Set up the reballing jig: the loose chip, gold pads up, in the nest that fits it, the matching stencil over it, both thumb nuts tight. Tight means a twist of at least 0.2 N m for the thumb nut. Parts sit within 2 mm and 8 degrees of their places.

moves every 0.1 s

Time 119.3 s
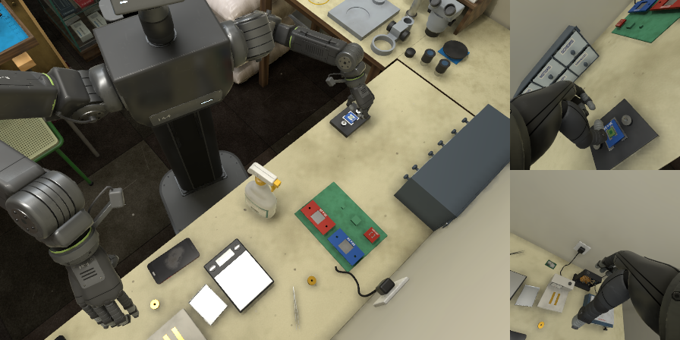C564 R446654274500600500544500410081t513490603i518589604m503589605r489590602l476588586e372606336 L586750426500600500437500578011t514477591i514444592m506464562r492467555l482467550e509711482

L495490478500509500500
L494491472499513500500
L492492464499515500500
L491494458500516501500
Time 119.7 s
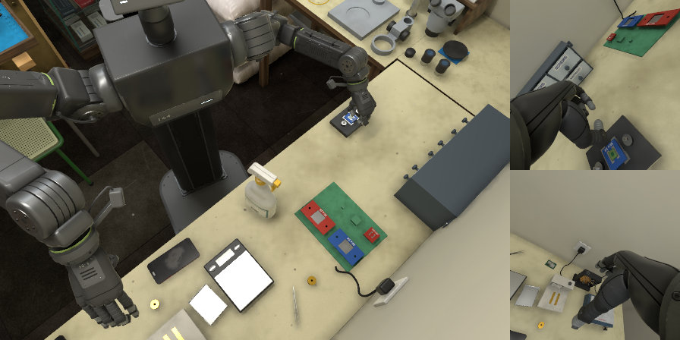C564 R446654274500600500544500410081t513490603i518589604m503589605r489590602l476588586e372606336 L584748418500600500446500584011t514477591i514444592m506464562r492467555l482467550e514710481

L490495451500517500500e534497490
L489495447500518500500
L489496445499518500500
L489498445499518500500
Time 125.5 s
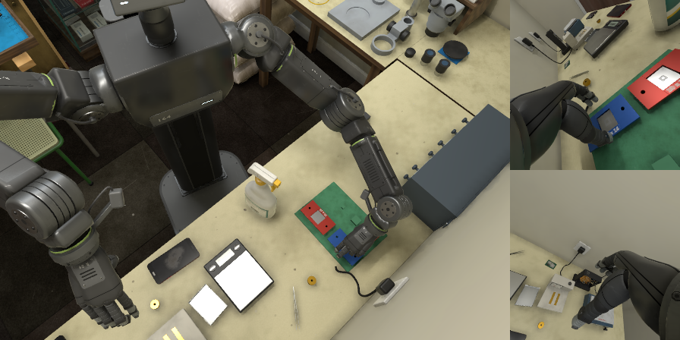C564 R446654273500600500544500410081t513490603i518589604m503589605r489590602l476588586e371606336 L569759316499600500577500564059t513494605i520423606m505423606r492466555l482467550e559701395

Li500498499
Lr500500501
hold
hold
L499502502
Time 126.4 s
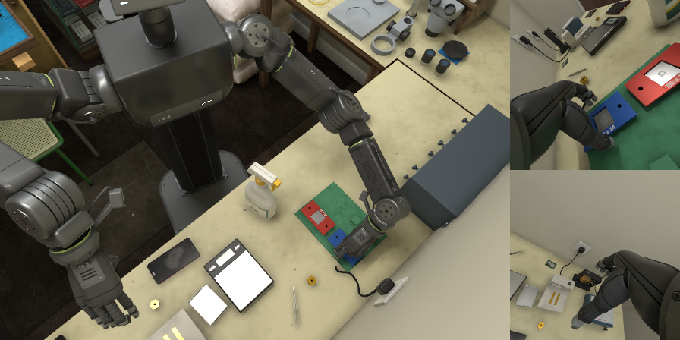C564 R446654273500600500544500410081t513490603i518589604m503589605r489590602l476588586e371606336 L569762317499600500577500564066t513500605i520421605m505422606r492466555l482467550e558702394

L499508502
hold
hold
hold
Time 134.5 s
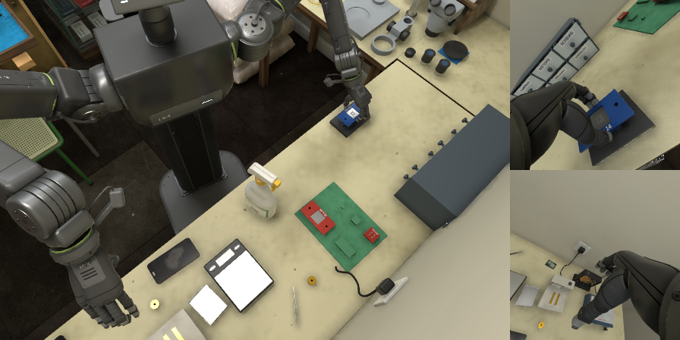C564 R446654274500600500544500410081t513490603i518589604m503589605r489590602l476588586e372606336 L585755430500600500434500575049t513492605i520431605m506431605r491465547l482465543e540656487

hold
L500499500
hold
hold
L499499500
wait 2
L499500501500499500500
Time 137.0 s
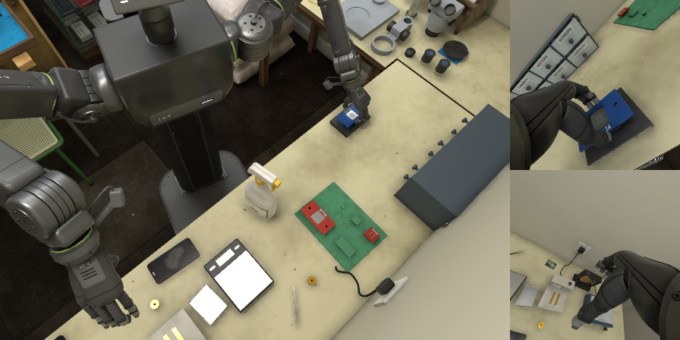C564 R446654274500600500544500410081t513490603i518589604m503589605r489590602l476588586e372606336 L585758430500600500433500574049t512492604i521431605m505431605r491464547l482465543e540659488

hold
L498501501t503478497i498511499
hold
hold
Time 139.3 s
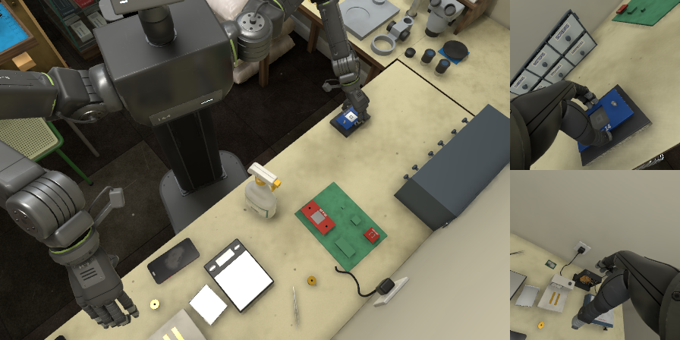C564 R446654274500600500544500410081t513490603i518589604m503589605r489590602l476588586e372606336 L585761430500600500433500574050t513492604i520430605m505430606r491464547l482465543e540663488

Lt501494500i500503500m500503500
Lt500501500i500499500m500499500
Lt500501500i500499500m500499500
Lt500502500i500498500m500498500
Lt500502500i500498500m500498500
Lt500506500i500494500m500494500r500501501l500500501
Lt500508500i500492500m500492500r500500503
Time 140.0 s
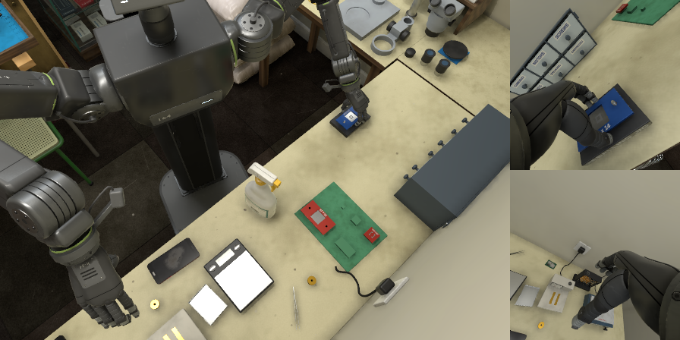C564 R446654274500600500544500410081t513490603i518589604m503589605r489590602l476588586e372606336 L585762431500600500433500574057t513496604i520427605m505426606r491464547l482465543e540663488

Lt500506500r500502505l500502504
Lm500497500r500501503l500501503
Lr500502504l501502505
hold
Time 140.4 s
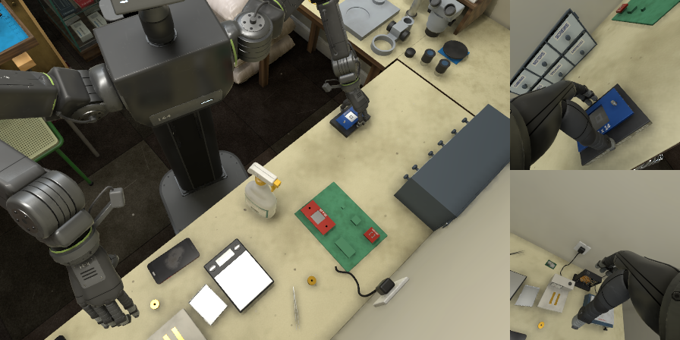C564 R446654274500600500544500410081t513490603i518589604m503589605r489590602l476588586e372606336 L585762430500600500433500574069t513502604i520420605m505420606r491466551l481466546e540663488

Lr500501503l501501503
hold
L499498500
L499497500r500500501
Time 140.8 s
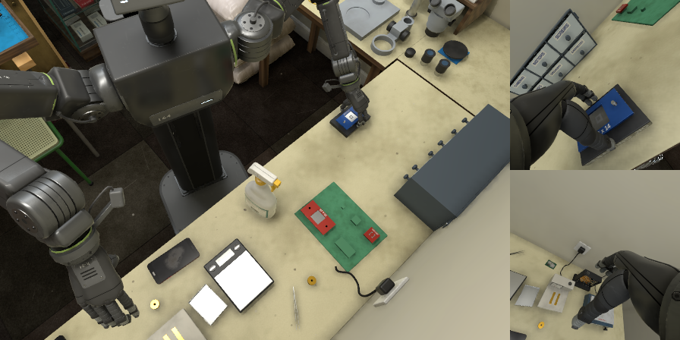C564 R446654274500600500544500410081t513490603i518589604m503589605r489590602l476588586e372606336 L585761430500600500433500574069t513502604i520420605m505420606r491467555l482468550e540663488

L499495500
L499492500
L499489500
L499484501
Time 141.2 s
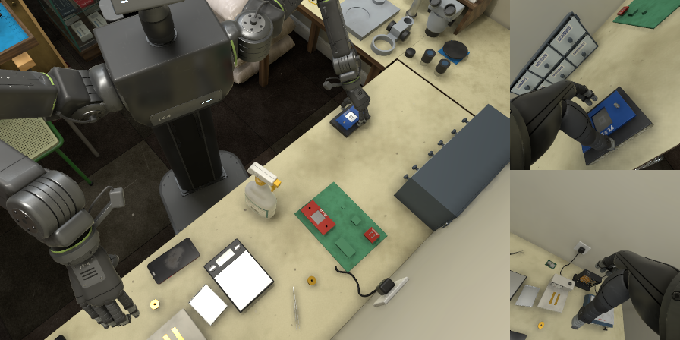C564 R446654274500600500544500410081t513490603i518589604m503589605r489590602l476588586e372606336 L585759430500600500433500574069t513502604i520420605m505420606r491467555l482468550e540660488

L500480501
L500477501
L499478500
L499482500
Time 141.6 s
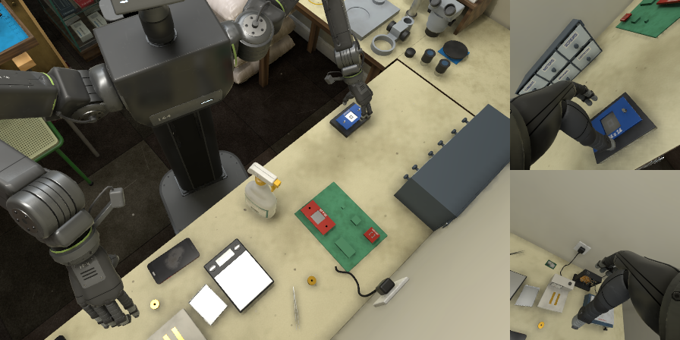C564 R446654274500600500544500410081t513490603i518589604m503589605r489590602l476588586e372606336 L585751430500600500433500574069t513502604i520420605m505420606r491467555l482468550e539653487

L499487500
hold
hold
hold
hold
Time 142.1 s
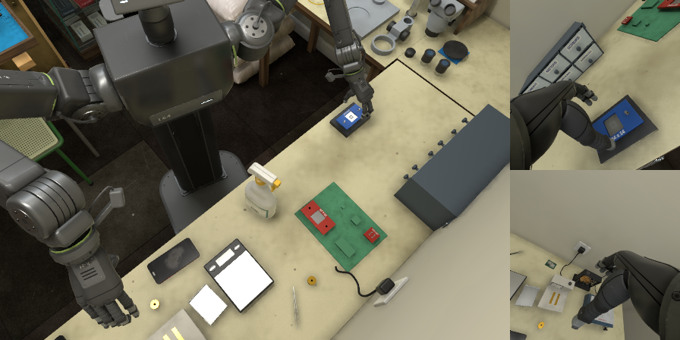C564 R446654274500600500544500410081t513490603i518589604m503589605r489590602l476588586e372606336 L585749430500600500433500574069t513502604i520420605m505420606r491467555l482468550e539650487

L497498493500502500500t500494500i500507500m500505500
L496496485500503500500t500489500i500512500m500511500
L496495477500505500500t500488500m500511500
L496494473500506500500t500494500i499503500m500503499
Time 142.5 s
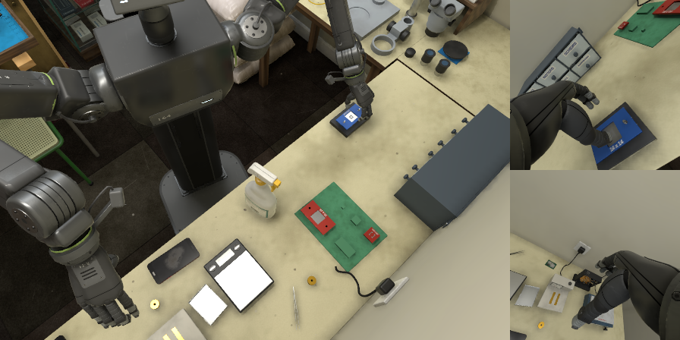C564 R446654274500600500544500410081t513490603i518589604m503589605r489590602l476588586e372606336 L585748425500600500436500577048t513491605i520431605m505430606r491467555l482468550e541650486

L497494469500507500500t500499500i500502500m500501500
L496493465500507500500t500499500m500501500
L495494464500508500500t500491499i500506500m500506499r500499499l500499499
L494495463499509500500t500499500i500501500m500502500r500499500l500500501
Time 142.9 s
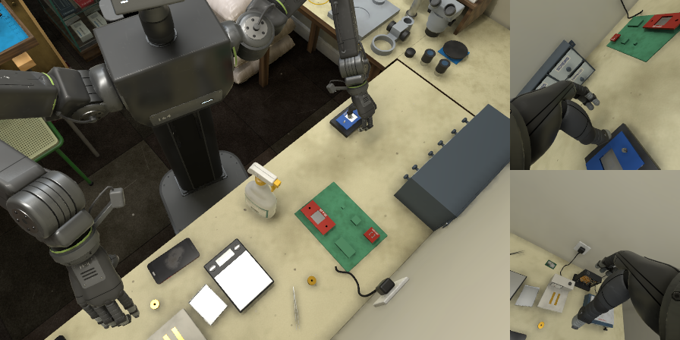C564 R446654274500600500544500410081t513490603i518589604m503589605r489590602l476588586e372606336 L583746413500600501443499582041t513487604i520434605m505433605r492466555l482467549e547650481

L493495461499509500500t500494500i500503500m500503500l500499500
L493495458499510500500t500503500i500498500m500499500r500500501l500500501
L491494455500510500500
L489495453500510500500e522513478
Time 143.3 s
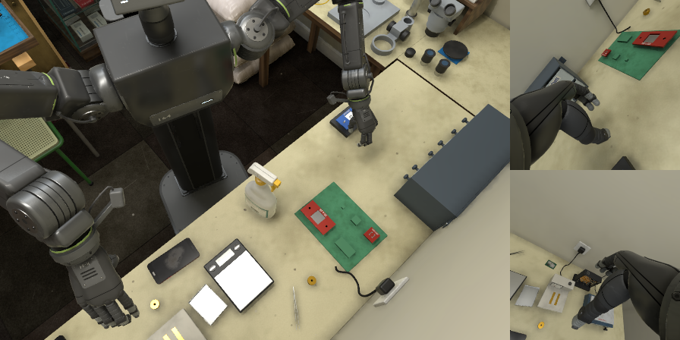C564 R446654274500600500544500410081t513490603i518589604m503589605r489590602l476588586e372606336 L581744398499600500453499588043t513488604i520433605m505433605r492466556l482467550e555652474

L487494452500511499500
L486494450499511499500
L484495448499512500500
L483498445500512500500
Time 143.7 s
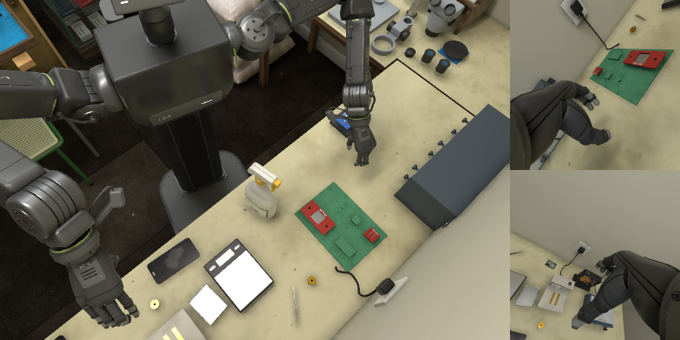C564 R446654274500600500544500410081t513490603i518589604m503589605r489590602l476588586e372606336 L576743380500600500466500594044t513489604i520432605m505433605r492466556l482467550e562657466

L483500442500513500500
L482501440500513500500
L482501439499513500500
L482501439499513500500
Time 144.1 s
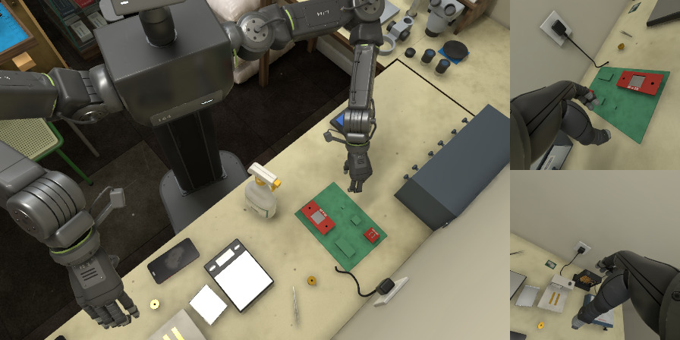C564 R446654273500600500544500410081t513490603i518589604m503589605r489590602l476588586e372606336 L570744359499600501481499598044t513489604i520432605m505433605r492466556l482467550e570666451

L481502439499513499500
L480503439499513499500
L480505442499512499500e507519444
L479506444499512500500
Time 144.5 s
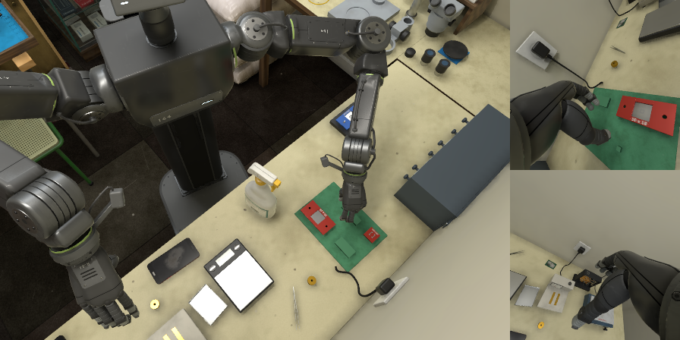C564 R446654273500600500544500410081t513490603i518589604m503589605r489590602l476588586e372606336 L564745338500600500496500600044t513489604i520432605m505433605r492466556l482467550e574674432

L478506447500512500500
L477505449500512500500
L477505452499512499500
L477505455499511499500
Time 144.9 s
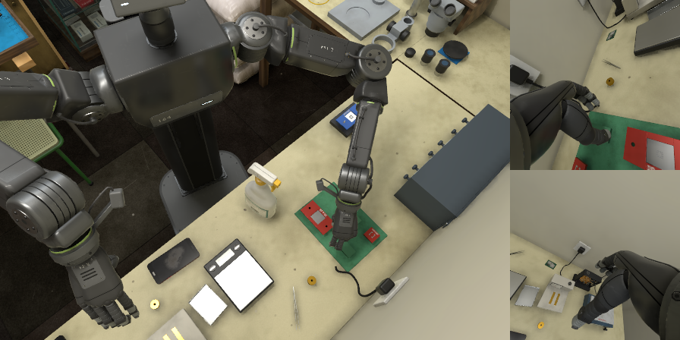C564 R446654273500600500544500410081t513490603i518589604m503589605r489590602l476588586e372606336 L556748320500600501511499599044t513489604i520432605m505433605r492466556l482467550e574679414

L479507459499509499500
L480509462499508500500
L482511466499507500500
L483512468499506500500
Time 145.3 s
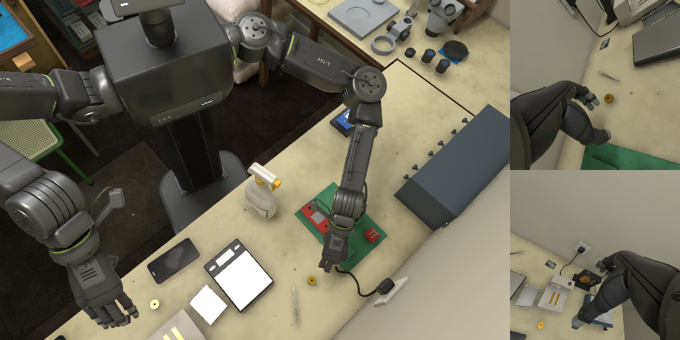C564 R446654273500600500544500410081t513490603i518589604m503589605r489590602l476588586e372606336 L549751306499600501521499598044t513489604i520432605m505433605r492466556l482467550e569683399

L485512472499505499500
L486512475499505499500
L487511478499505500500e484507473
L489510480499505500500
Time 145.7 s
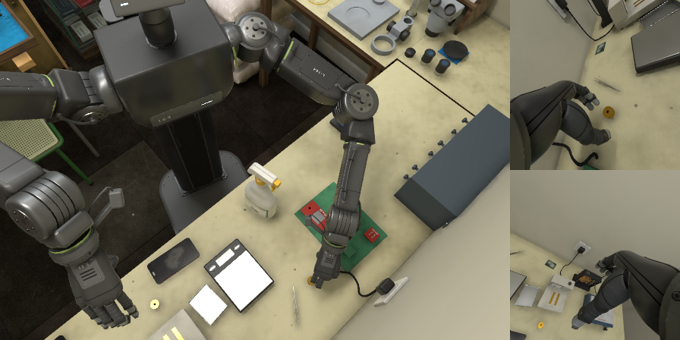C564 R446654273500600500544500410081t513490603i518589604m503589605r489590602l476588586e372606337 L545755298500600500527500596044t513489604i520432605m505433605r492466556l482467550e564686389

L491509482500504500500
L492508485500503499500
L494505491
L497502496499501500500
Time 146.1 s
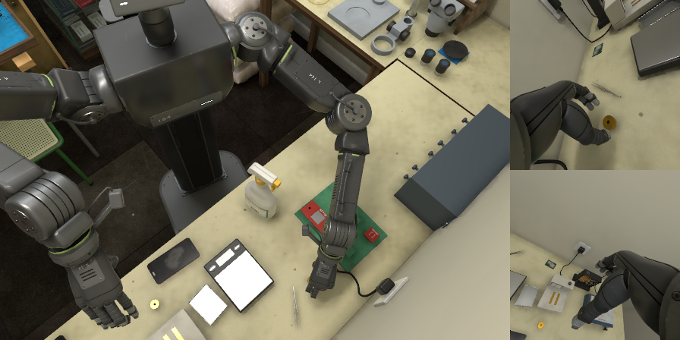C564 R445654273500600500544500410081t513490603i518589604m503589605r489590602l476588586e371606336 L542758292500600501531499595044t513489604i520432605m505433605r492466556l482467550e559688383

L499500500
hold
hold
hold
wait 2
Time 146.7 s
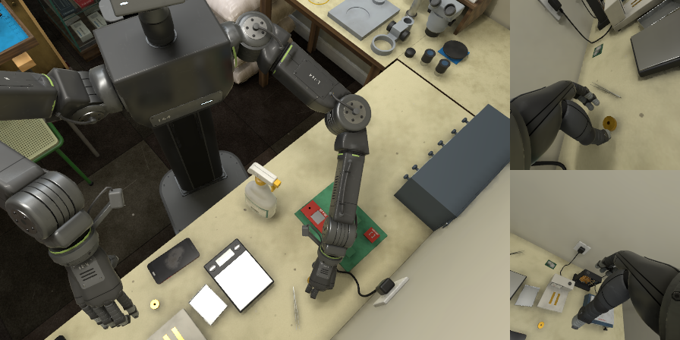C564 R446654273500600500544500410081t513490603i518589604m503589605r489590602l476588586e371606336 L542758291500600500531500595044t513489604i520432605m505433605r492466556l482467550e559689382

Ri501500500r500493501l500499501
Rm501500500r500468497l501483506
Ri502500500m502500500r501447476l505456499
Rr502453458l506447476
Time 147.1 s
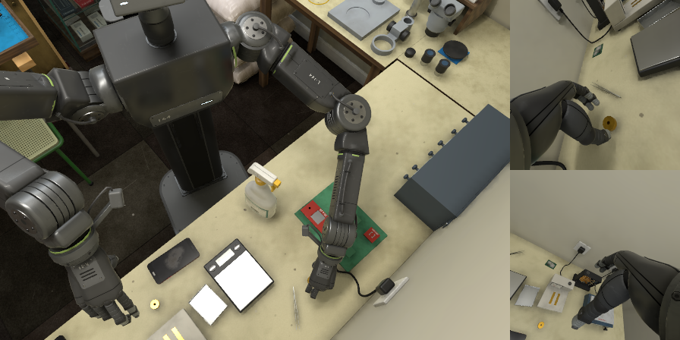C564 R446654273500600500544500410081t513490603i519589604m504589605r490559599l478570592e371606336 L542758292500600500531500595044t513489604i520432605m505433605r492466556l482467550e559689382

Rr502475460l504463460
Rr500495476l501487465
Rr500499493l500499484
Rr500500495l501500495
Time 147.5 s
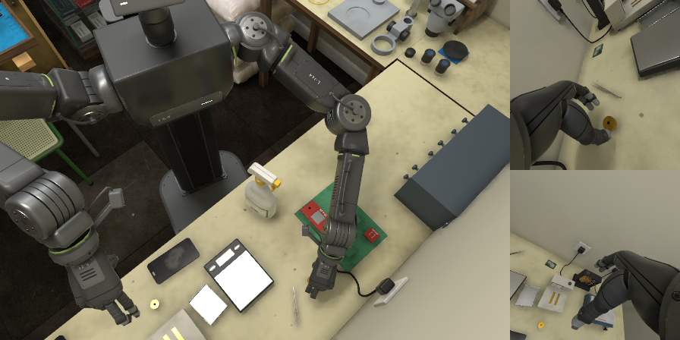C564 R446654273500600500544500410081t513489603i520589604m505589605r491533559l482533552e371606336 L542758292500600500531500595044t513489604i520432605m505433605r492466556l482467550e559689382

Rr501500498l501500498
R499499502501502497500
R499499503504506492500r500500499
R499498504507511486500e493503502
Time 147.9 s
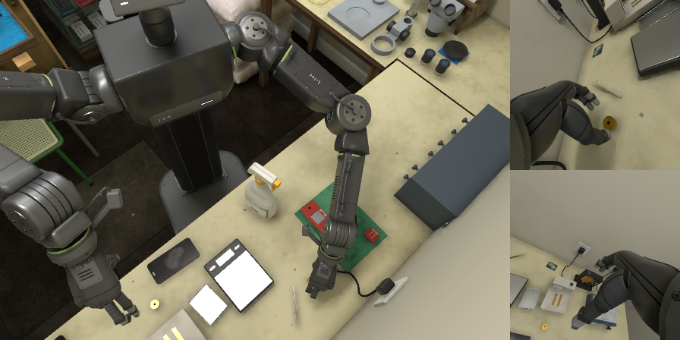C564 R446654274505600503540500408081t513489603i520589604m505589605r492534556l482533550e371606337 L542758292500600500531500595044t513489604i520432605m505433605r492466556l482467550e559689382

R499497505511517479500
R498495505515522473500e485505506
R498493505520528467500
R497489504524532461500e478510509
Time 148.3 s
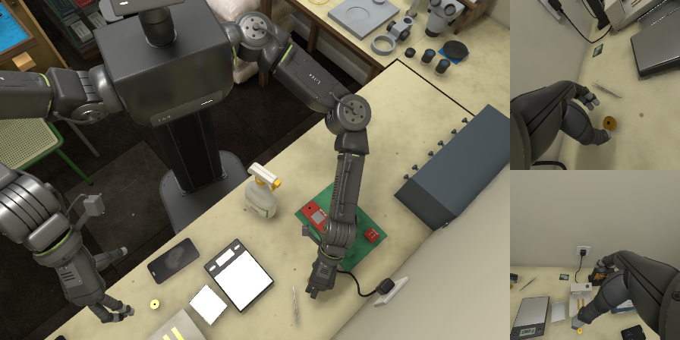C564 R446652275540590515514510401081t513489603i520589604m505589605r492534556l482533550e365608339 L542758292500600500531500595044t513489604i520432605m505433605r492466556l482467550e559689382

R496486503529537455500
R494483501535540450500e473516510
R491480498542543446500
R488478494548544442500
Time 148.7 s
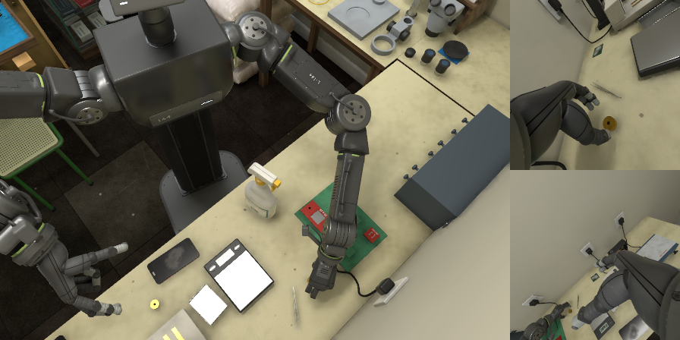C564 R445644275590541511486552416081t513489603i520589604m505589605r492534556l482533550e356613343 L541758292500600500531500595044t513489604i520432605m505433605r492466556l482467550e559689382

R483479490554544438500
R478482486560543435500
R473488484566541433500
R471495482571538431500e475537503
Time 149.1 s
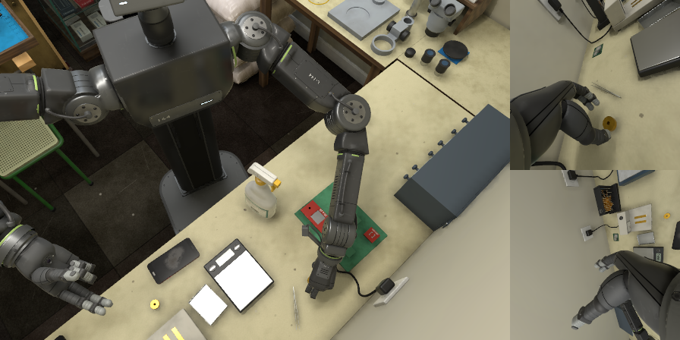C564 R437637268589472463520595476081t513489603i520589604m505589605r492534556l482533550e345623346 L541758291500600500531500595044t513489604i520432605m505433605r492466556l482467550e559689382

R471505483575534430500
R474515486578529429500
R480524489580524429500
R487532494580520430500
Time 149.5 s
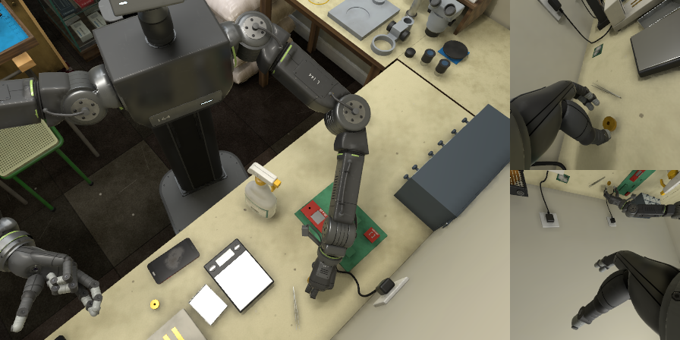C564 R427642261538480410588538529081t513489603i520589604m505589605r492534556l482533550e338636347 L541758291500600500531500595044t513489604i520432605m505433605r492466556l482467550e559689382

R495538498579517432500
R503544501578515435500e495542488
R509554503577516438500
R511571501577520442500
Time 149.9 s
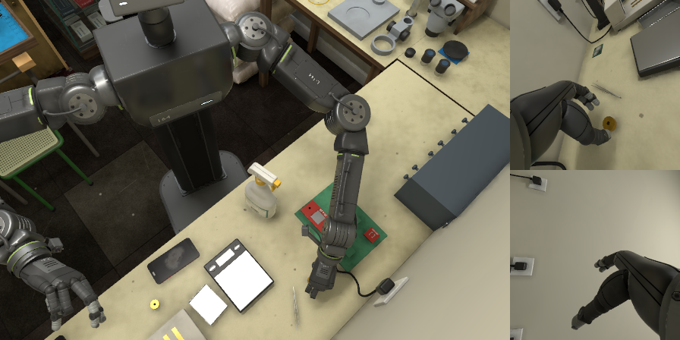C564 R428661261529545415583445499081t513489603i520589604m505589605r492534556l482533550e336651343 L541758291500600500531500595044t513489604i520432605m505433605r492466556l482467550e559689382

R511596497574525454500
R508622496566526474500
R504639501555521496500e520551472
R501641513545513513500
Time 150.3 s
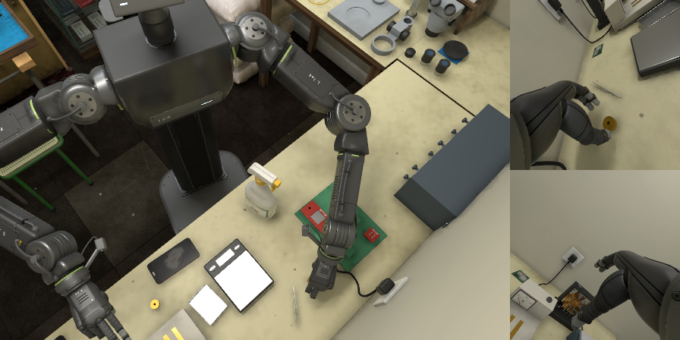C564 R430704260529586459556450434081t513489603i520589604m505589605r492534556l482533550e340668335 L541758291500600500531500595044t513489604i520432605m505433605r492466556l482467550e559689382

R501630525536504522500
R501610534530498523500
R501586536524495519500
R501560531517495515500e516519490
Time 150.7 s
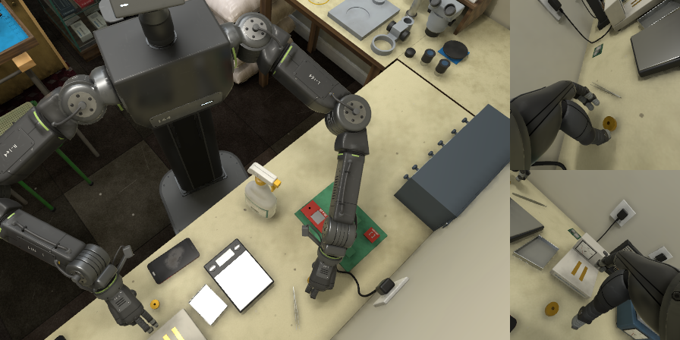C564 R430742272506600493564490424081t513489603i520589604m505589605r492534556l482533550e347682328 L542758291500600500531500595044t513489604i520432605m505433605r492466556l482467550e559689383

R500536521511496510500
R500517511
hold
hold
